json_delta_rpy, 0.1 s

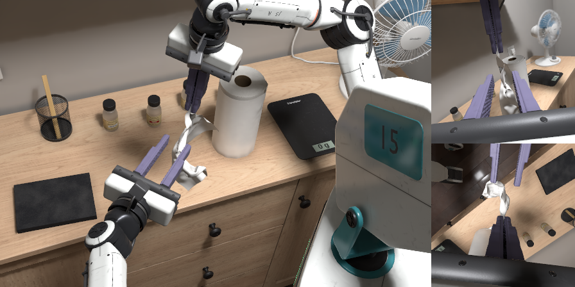R 456 -199 1180, 10 0 -100, 100 -1 10, 2. L 454 -117 1134, 1 -99 -10, -100 0 -10, 36. Camera 176 516 1962, 19 -62 -76, -92 -39 9

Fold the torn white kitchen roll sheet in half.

{"right": {"grip": 0.00}, "left": {"position": {"x": 0.5, "y": -8.5, "z": -0.7}}}
